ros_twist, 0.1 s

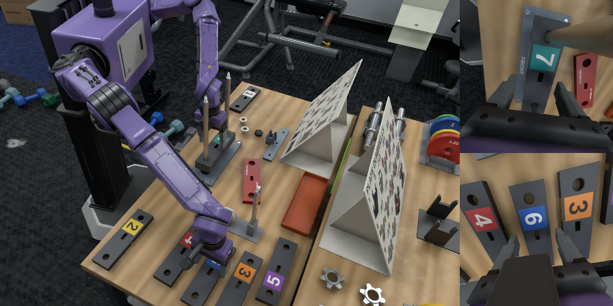R 549 -553 785, 0 0 -100, 96 -28 -1, 70. L 444 -129 837, 9 -2 -100, 96 -24 9, 72. Base. Camera 655 -990 1631, -12 71 -69, 98 21 5

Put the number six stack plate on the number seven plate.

right_twist: {linear: {x: 0.000, y: 0.000, z: 0.000}, angular: {x: 0.00, y: 0.00, z: 0.00}}
right_gripper: {position: 0.070}
left_twist: {linear: {x: -0.135, y: 0.049, z: 0.036}, angular: {x: 0.00, y: 0.00, z: 0.00}}
left_gripper: {position: 0.072}
cmd_vel: {linear: {x: 0.000, y: 0.000}, angular: {z: 0.00}}
